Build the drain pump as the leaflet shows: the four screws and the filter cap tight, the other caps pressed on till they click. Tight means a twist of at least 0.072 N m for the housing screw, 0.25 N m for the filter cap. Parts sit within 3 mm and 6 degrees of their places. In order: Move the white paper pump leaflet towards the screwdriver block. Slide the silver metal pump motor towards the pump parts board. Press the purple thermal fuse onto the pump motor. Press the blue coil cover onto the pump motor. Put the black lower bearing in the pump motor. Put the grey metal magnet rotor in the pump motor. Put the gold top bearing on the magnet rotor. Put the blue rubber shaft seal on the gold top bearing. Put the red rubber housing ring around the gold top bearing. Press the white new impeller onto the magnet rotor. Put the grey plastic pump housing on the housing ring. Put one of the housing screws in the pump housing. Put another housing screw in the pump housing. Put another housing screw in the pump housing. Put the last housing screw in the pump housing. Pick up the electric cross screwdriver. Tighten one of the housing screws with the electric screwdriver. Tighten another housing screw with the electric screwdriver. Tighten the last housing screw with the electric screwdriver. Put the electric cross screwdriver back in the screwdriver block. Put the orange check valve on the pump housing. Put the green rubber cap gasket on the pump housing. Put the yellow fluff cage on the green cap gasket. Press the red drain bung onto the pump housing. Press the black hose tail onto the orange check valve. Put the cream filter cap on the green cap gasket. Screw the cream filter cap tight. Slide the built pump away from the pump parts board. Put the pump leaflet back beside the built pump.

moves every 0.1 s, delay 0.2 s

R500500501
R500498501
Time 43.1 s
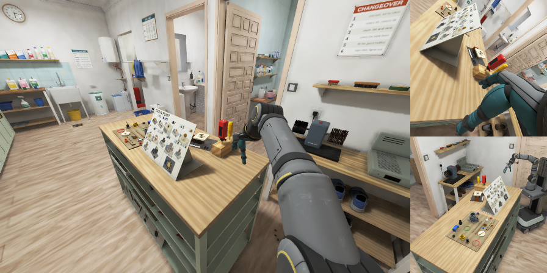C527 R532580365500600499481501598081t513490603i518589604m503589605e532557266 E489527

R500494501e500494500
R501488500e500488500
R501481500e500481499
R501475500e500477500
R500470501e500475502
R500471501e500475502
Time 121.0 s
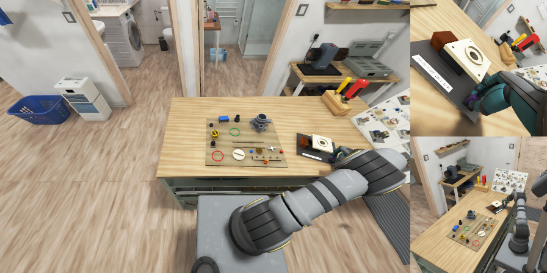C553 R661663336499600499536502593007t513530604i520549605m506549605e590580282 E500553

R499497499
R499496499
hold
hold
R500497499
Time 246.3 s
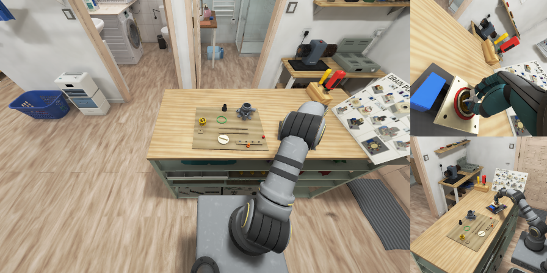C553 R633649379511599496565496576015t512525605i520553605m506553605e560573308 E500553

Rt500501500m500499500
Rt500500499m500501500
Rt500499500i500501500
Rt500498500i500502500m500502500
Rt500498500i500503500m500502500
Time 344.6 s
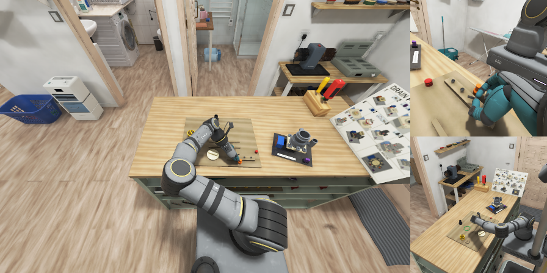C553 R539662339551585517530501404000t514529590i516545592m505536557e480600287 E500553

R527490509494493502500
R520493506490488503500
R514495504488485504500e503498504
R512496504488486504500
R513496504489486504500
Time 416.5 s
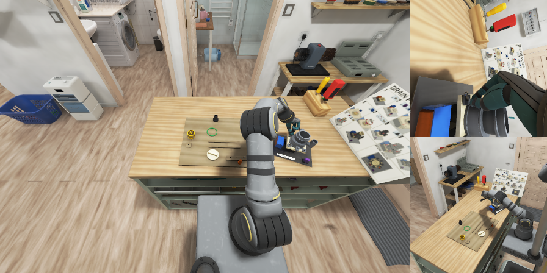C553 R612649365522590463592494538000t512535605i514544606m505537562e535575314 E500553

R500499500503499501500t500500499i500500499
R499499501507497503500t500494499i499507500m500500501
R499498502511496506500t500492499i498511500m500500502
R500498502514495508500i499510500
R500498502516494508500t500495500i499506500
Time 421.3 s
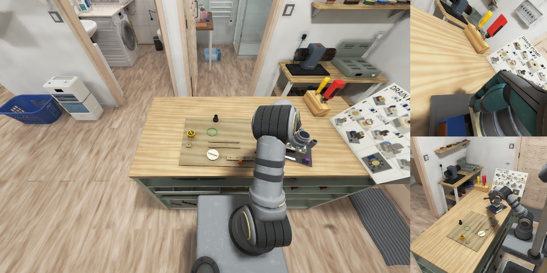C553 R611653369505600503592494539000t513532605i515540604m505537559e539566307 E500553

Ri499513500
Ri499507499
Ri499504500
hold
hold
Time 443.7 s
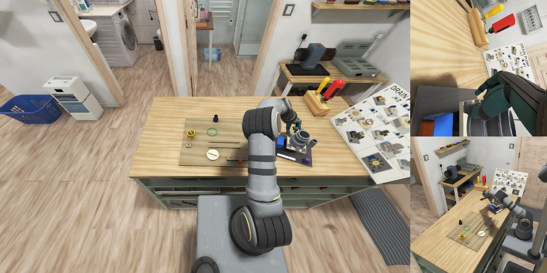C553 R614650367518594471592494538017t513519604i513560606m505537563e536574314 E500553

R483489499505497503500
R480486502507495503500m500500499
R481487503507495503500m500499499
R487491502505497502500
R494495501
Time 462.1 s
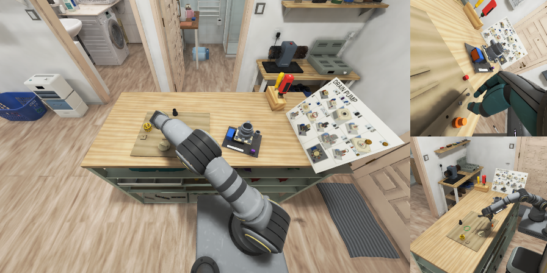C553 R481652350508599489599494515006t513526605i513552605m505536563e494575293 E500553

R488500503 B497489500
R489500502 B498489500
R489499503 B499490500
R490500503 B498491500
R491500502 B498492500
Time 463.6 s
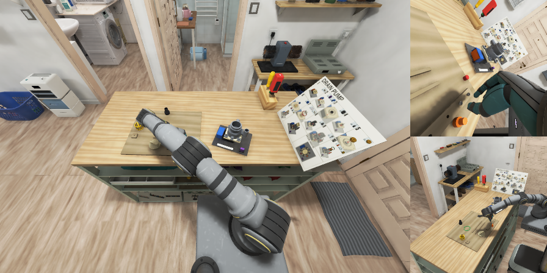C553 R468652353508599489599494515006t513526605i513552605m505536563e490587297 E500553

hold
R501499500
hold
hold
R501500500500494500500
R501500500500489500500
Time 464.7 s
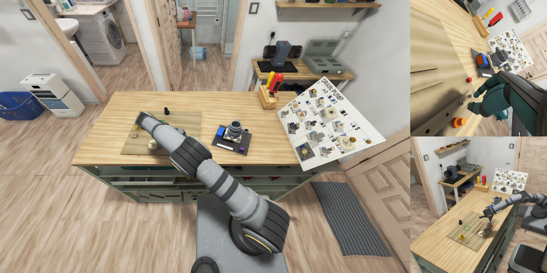C553 R468653353509599490595494529006t513526605i513552605m505536563e490583293 E500553

R502500499500477501500
R502500499500477501500
R502500499500477500500
R502500500501476500500
R502500500501476500500
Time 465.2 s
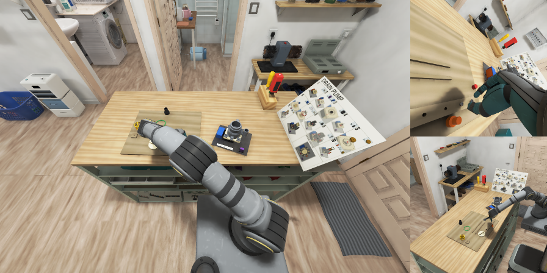C553 R468653353512599494577495564006t513526605i513552605m505536563e493573287 E500553

R502501500500477501500
R502501500500477500500
R501501500500477500500
R501500499500477500500
R502500500500477501500
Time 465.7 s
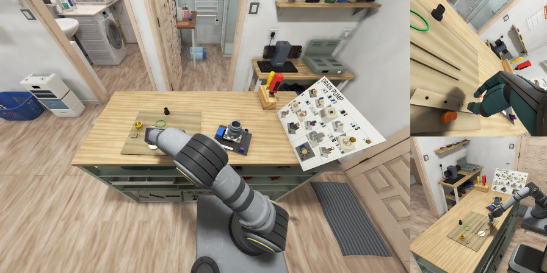C553 R469653353513599499552494585006t513526605i513552605m505536563e497566282 E500553

R502500500500478501500
R502501500500480500500
R502501500500483500500
R502500500500489500500
hold
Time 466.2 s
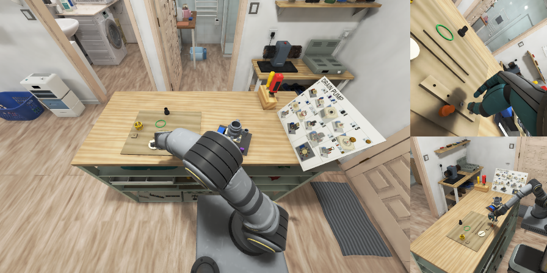C553 R469654354512599504516494598006t513526605i513552605m505536563e502560279 E500553

hold
R501500501
hold
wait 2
R501507500
R501514500
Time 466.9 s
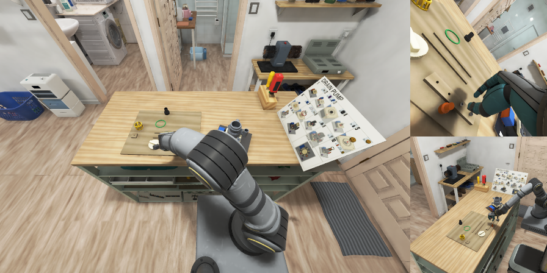C553 R469654354512599505507494600006t513526605i513552605m505536563e504559279 E500553

R501518500
R501517500
R502515500
R502513500
hold
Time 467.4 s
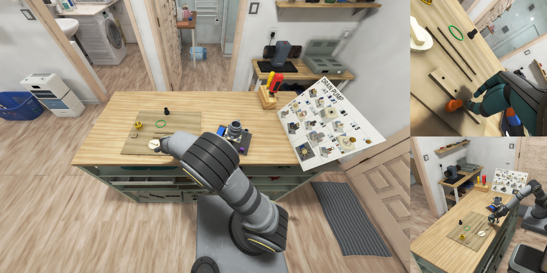C553 R469660354512599505507494600006t513526605i513552605m505536563e501562280 E500553

hold
hold
R501500501
hold
hold
R501500500
R500501500
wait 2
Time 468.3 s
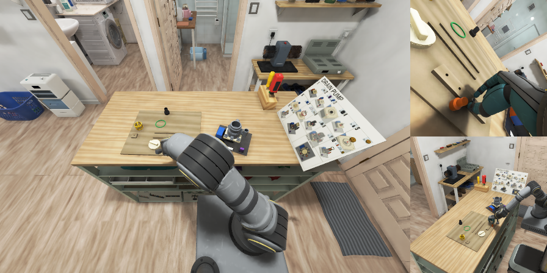C553 R469663354512599505507494600006t513526605i513552605m505536563e499563280 E500553

hold
Rt500502500i499499500
Rt500505500i500497500
hold
Rt501505500i501496500
Rt501500500i500496501
Rt501503499i500498499m500500499
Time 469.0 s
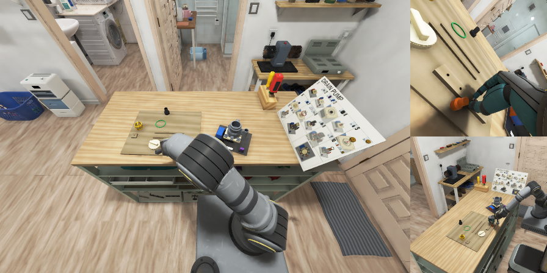C553 R469663354512599505507494600002t512529605i513550605m505536563e499564280 E500553

Rm500500498
Rm500500498
Rm500500498
hold
hold
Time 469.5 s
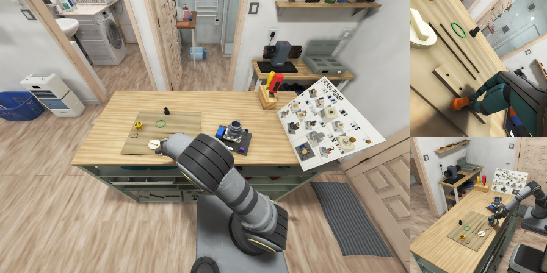C553 R469663354512599505507494600002t512529605i513550605m505537561e499564280 E500553

R501500501
hold
R501499501
Rm500500499
hold
R501498501
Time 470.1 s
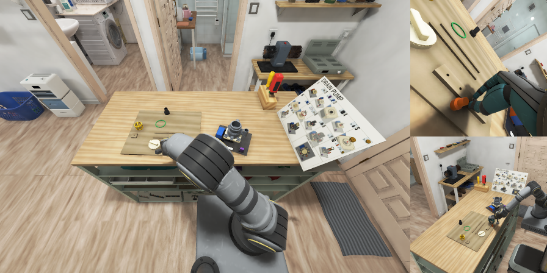C553 R469663354512599505507494600001t512529605i513549605m505537560e499564280 E500553

hold
R501498501
R501498501
hold
hold
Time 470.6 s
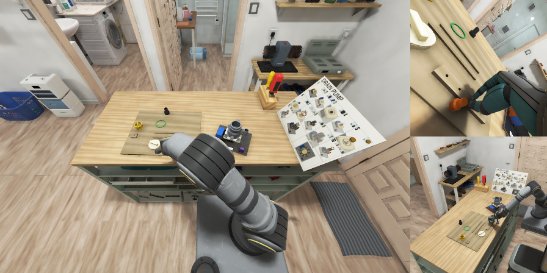C553 R469663354512599505507494600000t513530604i513549605m505537559e499563280 E500553

hold
R501499501
R501498501
hold
R501498500
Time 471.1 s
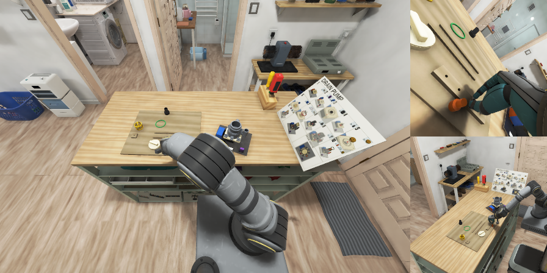C553 R469662354512599505507494600000t513530604i513549605m505537559e499563280 E500553

R501498500
hold
hold
hold
R501498501
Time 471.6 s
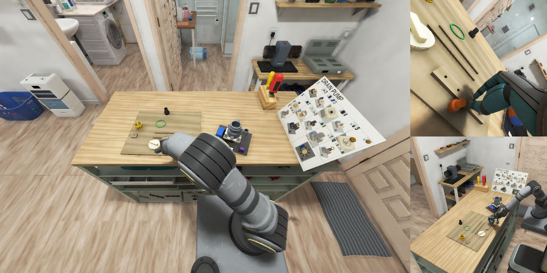C553 R469662354512599505507494600000t513530604i513549605m505537559e500563280 E500553

hold
R501496500
R501495500
R501494500
R502494501
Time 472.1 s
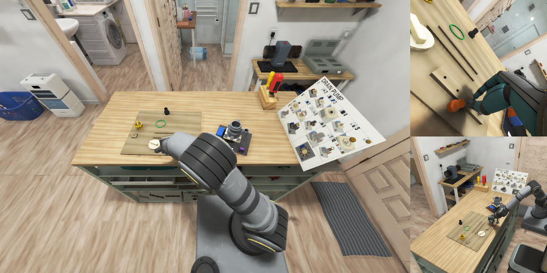C553 R469661354512599505507494600000t513530604i513549605m505537559e500563280 E500553

R502494501t500502500
R502495501
R501496500
R501498500
hold
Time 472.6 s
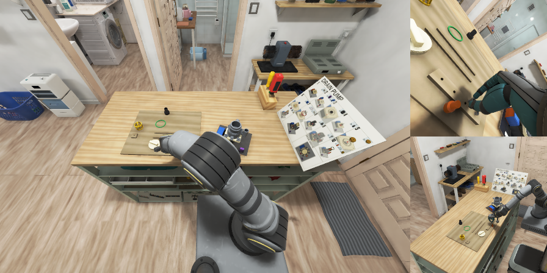C553 R469658354512599505507494600000t513530605i513549605m505537559e501561280 E500553

hold
R505488500
R509477499500501500500
R516474498501507502500
R523479498502513503500
R533486497502518504500
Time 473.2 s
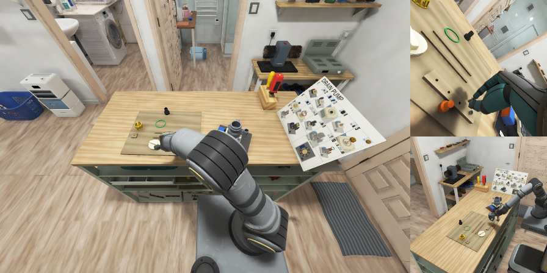C553 R471653354512599505508494600000t513530605i513549605m505537559e504559279 E500553

R541489496503521504500
R546491494503523504500
R547492494504523504500
R547493494504523504500
R547493493503523504500
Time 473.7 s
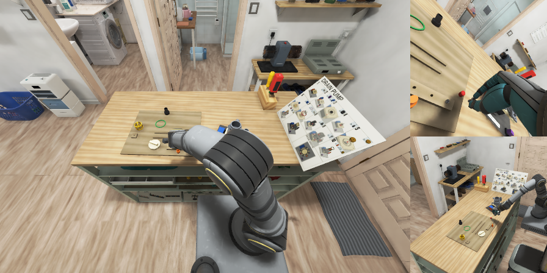C553 R486648352507600507537491593000t512530605i513549605m505537559e511554275 E500553

R547494492503523504500
R548494492503523504500
R547493493503523504500
R546491494503523504500
R545491494504523504500
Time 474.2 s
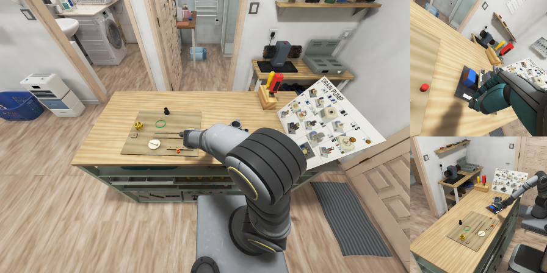C553 R505645348503599510564490576000t512530605i513549605m505537559e520550272 E500553

R545491493504523504500
R544492494503523504500
R541493496503523504500
R534496499503521503500
R526498502503518503500
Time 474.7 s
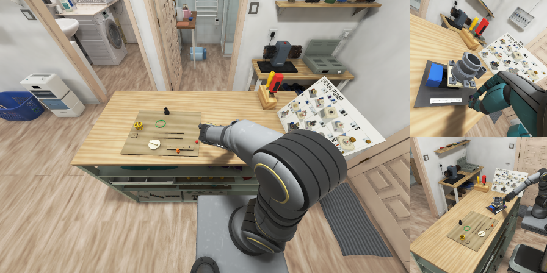C553 R524641346501599515587492548000t512530605i513549605m505537559e529548270 E500553

R523500506502514502500
R523502510501511501500
R521505515500509500500
R518507518500508499500
R512508519500507499500
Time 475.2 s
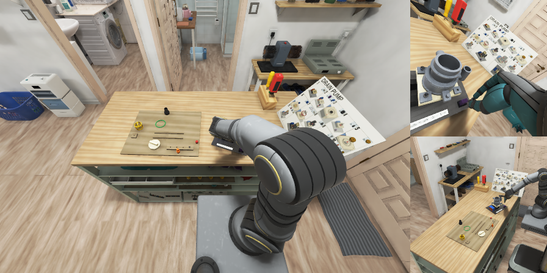C553 R538641347501598519597495522000t512530605i513549605m505537559e529548272 E500553

R507509516500506500500
R504509512500504500500
R502509509
R500508507
R499508507
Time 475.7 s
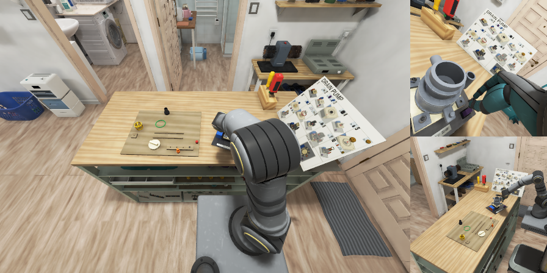C553 R542644354503598518599494513000t512530605i513549605m505537559e522551279 E500553

hold
hold
hold
R501500500
hold
hold
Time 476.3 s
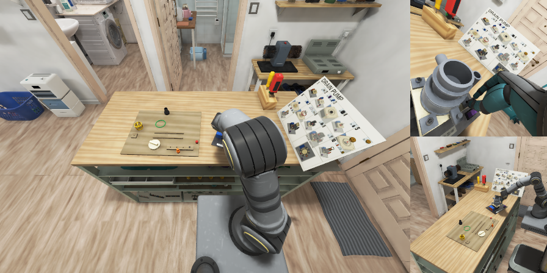C553 R541647356503598518599494512000t512530605i513549605m505537559e519553282 E500553

R502501500
R503502501
R503503501
R502503500
R501502500
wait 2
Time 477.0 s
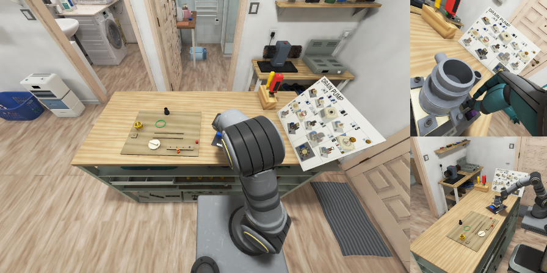C553 R542648356504598518599494512000t512530605i513549605m505537559e518554283 E500553

R500500501
hold
R499501500
hold
R500501500
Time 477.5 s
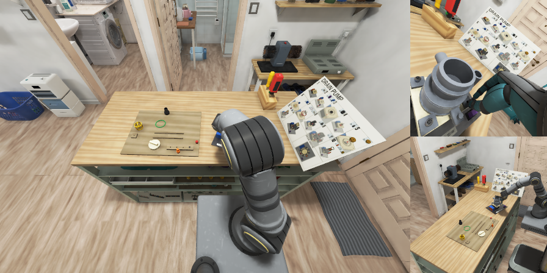C553 R542648356504598518599494512000t512530605i513549605m505537559e518554283 E500553

hold
hold
R502500501
hold
R503500501
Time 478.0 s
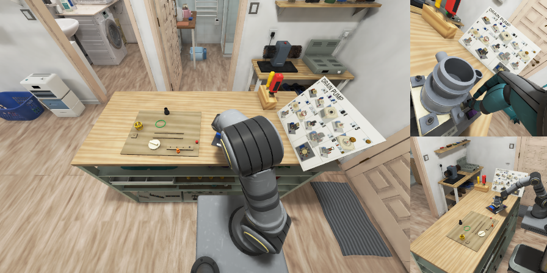C553 R542649356504598518599494512000t512530605i513549605m505537559e518554283 E500553

R503500501
R503500501
R503500500t499502499i500498500
hold
hold
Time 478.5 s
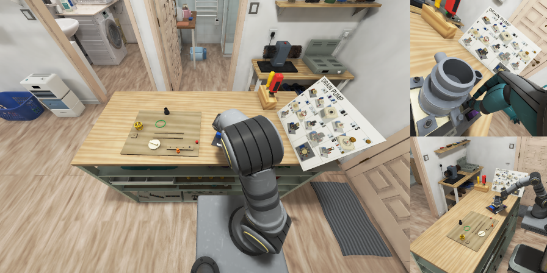C553 R543649356503598518599494512000t512531605i513549605m505537559e518554283 E500553

hold
R501499501
R501498501
R501497500
hold
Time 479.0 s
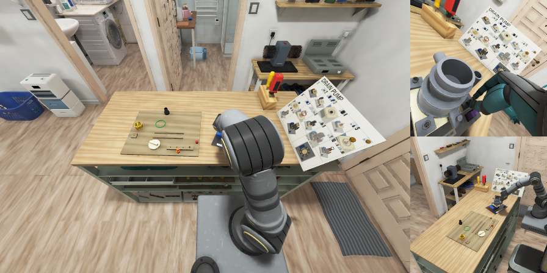C553 R543649356503598518599494512000t511531604i513549605m505537559e518554283 E500553

R500499500
R499500501
R498500501t501502500
R498500501
hold
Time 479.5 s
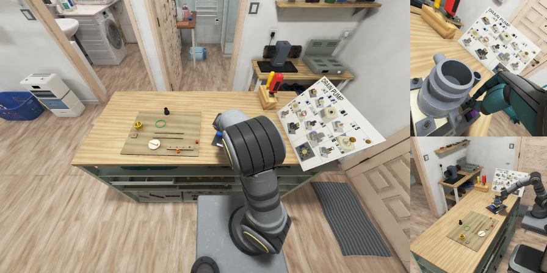C553 R543648356503598518599494512000t511531604i513549605m505537559e518554283 E500553

Ri500497499
hold
hold
R500499500t501502499i500501500
Rt500504500i500499501m500500503
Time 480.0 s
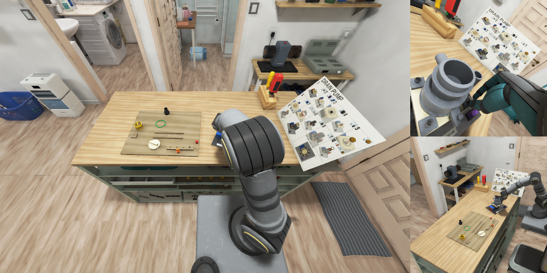C553 R542648357503598518599494512000t512532604i514547604m505537559e518554283 E500553

R499499500
R499499500i500497501m500500503
R499500501t500502500i500496500
R500501501t501503499i501497499
R500503501t501504499i501496499m500500499
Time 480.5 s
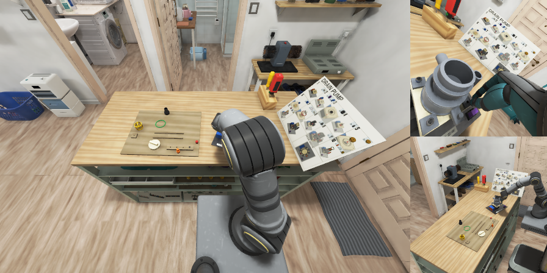C553 R542648356503598518599494512000t512535605i513546606m505536562e518554283 E500553

Rm500500498
R500502500i500497499
Rt500503499
hold
hold
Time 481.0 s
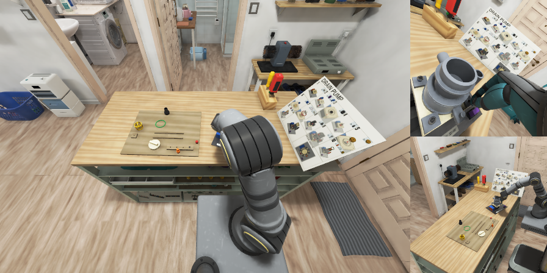C553 R541649357504598518599494512000t513536605i514545606m505537561e518554283 E500553

R502489496
R504479492500499500500t500499500i500501500
R506477490499493500500t500492500i499506500m500500501
R507482493499486499500t500488500i499509500m500500502
R507487496498481498500i499509500
R508488498498479498500t500493500
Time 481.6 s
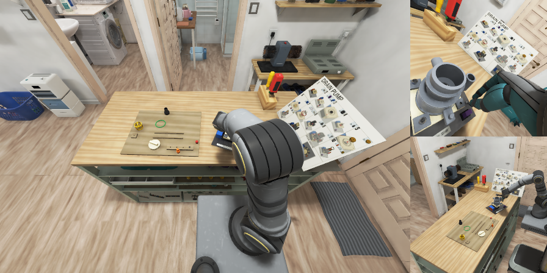C553 R542643354503598518599494515000t512534605i513547606m505536561e522551279 E500553

R508489498498479498500
R509490499499479498500
R510491501499479498500
R510492503499479498500
R510493504498478498500
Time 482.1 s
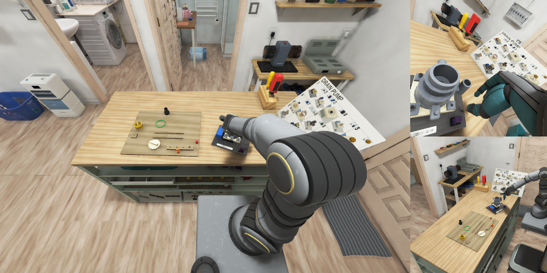C553 R546638353500599516588492548011t512523605i513555606m505537563e534547270 E500553

R508495504498478498500
R508496505498478498500
R508496505499478498500
R509496506499479498500
R509497507499479498500e512501494
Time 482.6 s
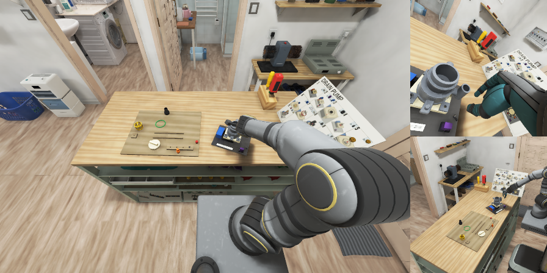C553 R550635355499599513566491574011t512523605i513556606m505537563e542547264 E500553

R509499508498479498500
R509499509498478499500
R510498509498478499500
R510496510499478498500
R510495510499478498500
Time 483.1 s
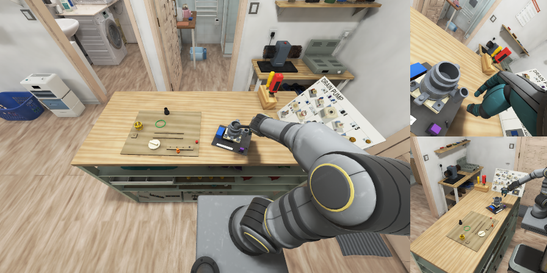C553 R553634358497600510538492592011t512523605i513556606m505537563e547547262 E500553

R510497510499478497500
R511499509498479498500
R510499508498480498500
R508499507498483498500
R506499505499487499500
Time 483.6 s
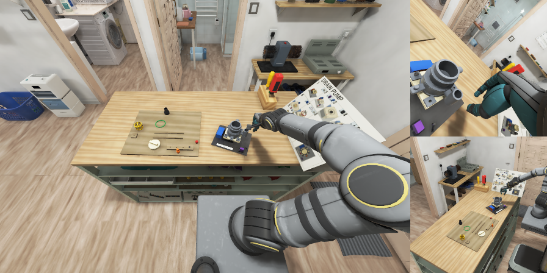C553 R558633362498600507506493600011t512523605i513556606m505537563e562551263 E500553

R504500503500492499500
hold
hold
hold
hold
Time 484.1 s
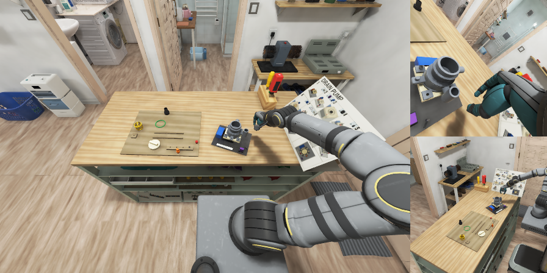C553 R560632364499600506490494599011t512523605i513556606m505537563e576559263 E500553

Rt500496501i500505501
Rt500486502i499516502
Rt500475501i500525500
Rt501473498i501526497
Rt501480497i501517496
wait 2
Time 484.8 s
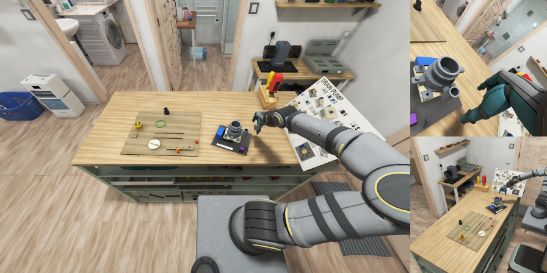C553 R560632364499600506490494599039t512505606i512576607m505537563e576559262 E500553

hold
R500500500500496500500t500502501i500497501
R499501499501492500500t500507501i500492496
R499502499502488499500t500511497i500489491e524520495
R499502499503487499500t500511493i500490487
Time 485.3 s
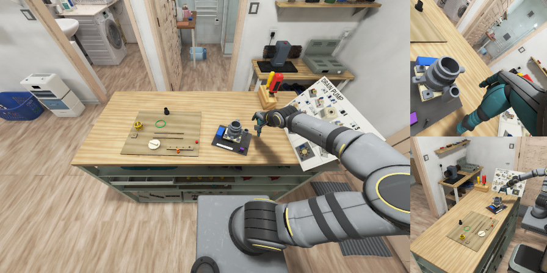C553 R560633363499600506488494599057t513491604i513584606m505537563e577559262 E500553

R499502499503486499500t499510491i500491489
R499502499503486499500t499504493i501490495
R499503499503486499500i501490498
R499503499503486499500i501489499
R499503498503486499500t500498490i501492500
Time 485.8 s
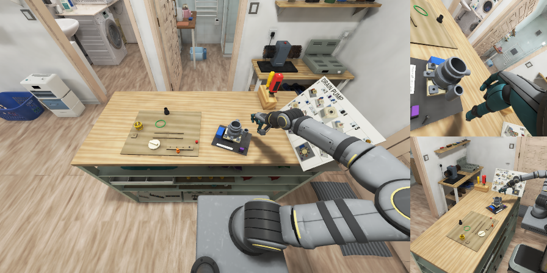C553 R559633363499599510468490594027t511511605i513565592m505537563e587569260 E500553

R499503498503486499500t500507493
R499503498503486499500t501510495i501496500
R499503499503486499500t501510498i500497500
R499503499503486499500t501510499
R500503499503486499500
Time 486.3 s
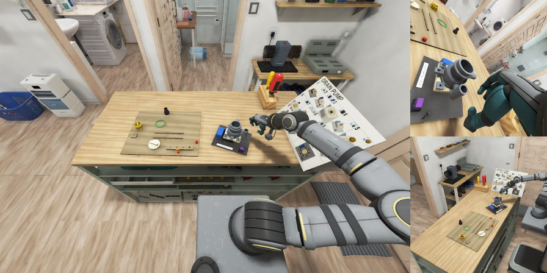C553 R559635362498599514450487586020t513513591i515555592m505537563e595580259 E500553

R499503499503486499500t500502499i501495498m500500499e507516503
R499502499502486499500t500499500i500500499m499500500e504510504
R499503499502486499500t500503500i500501500m500500501e502505504
R499503499503485499500m500500501e502506504
R499503499503486499500t500503499i500497499m500500499e502505505
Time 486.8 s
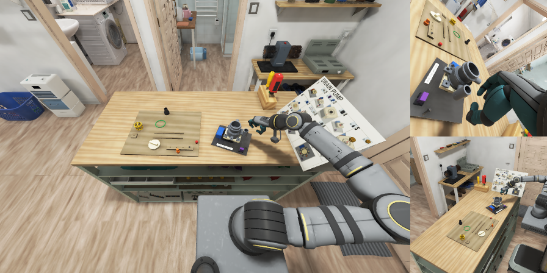C553 R558636362496598518432484572009t514522590i515551591m505536562e599589260 E500553

R499503499503486499500t501507496i501492496m500500497e502505505
R499503499503486499500t500501500i500499500m500500499e501503506
R499503498503486499500i499504502m500500501e500502506
R499502499503486499500e500501507
R499502499503486499500t500499501e500501507
